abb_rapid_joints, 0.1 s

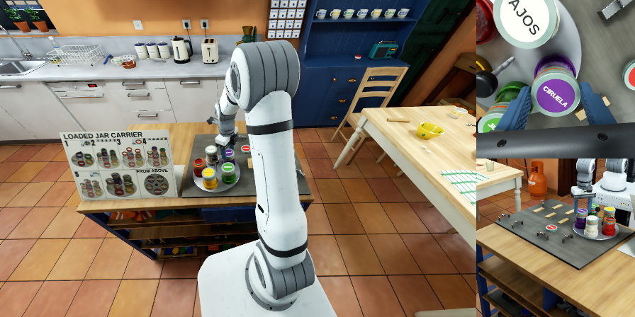R joints -1 26 109 0 45 -43, 561 5 113, 1 0 -100, 69 -72 0, 57. Torso joints 555. Camera 0 127 686, 65 -20 -73, -29 -96 0
MoveAbsJ [-0.6,25.8,108.7,0.1,45.0,-43.1], vmax, fine, tool0;
g_MoveTo 56.8;
Set_torso [555.0];

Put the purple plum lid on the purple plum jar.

g_MoveTo 71.8;
